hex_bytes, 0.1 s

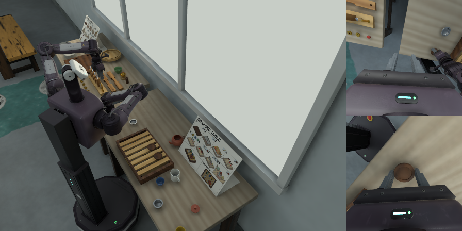R -457 1418 1365, 1 100 0, 9 0 100, 57. L -548 1127 1618, 0 100 0, 63 0 -78, 37. Base. Camera 1440, -1 69 73, 100 1 0

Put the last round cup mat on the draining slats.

7817C07208008008008DD800800800800800800A9F800800800
